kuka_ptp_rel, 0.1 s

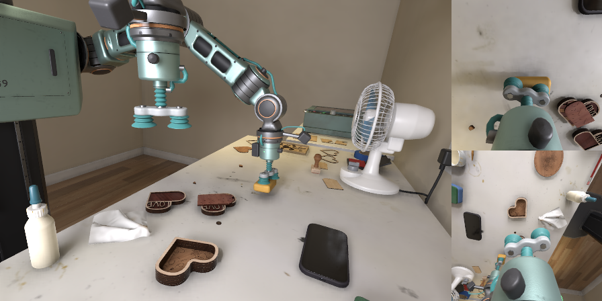R joints 134 -4 22 77 19 -55 65, 628 -96 224, 1 5 -100, -88 -47 -3, 40. L joints 109 -1 1 58 0 -44 -16, 716 233 43, 10 -2 -99, -30 -96 -1, 0. Torso joints 580. Camera 837 -352 288, -38 88 -28, 91 42 7

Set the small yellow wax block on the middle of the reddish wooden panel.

R: PTP_REL {A1 -0.31, A2 -0.15, A3 -0.09, A4 -0.47, A5 -0.01, A6 -0.22, A7 -0.04}
L: PTP_REL {A1 2.14, A2 -0.71, A3 0.16, A4 4.14, A5 -0.04, A6 4.88, A7 -0.22}
